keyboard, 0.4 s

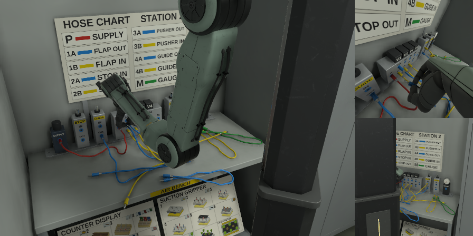R -210 616 1107, -30 95 12, 72 14 68, 0, tips 23 44 128, 24 68 131, 8 54 76, -14 52 68. Base. Camera 733, 0 46 89, 100 0 0

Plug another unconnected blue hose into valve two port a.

> d40 f22 w48 k4 e17 j6
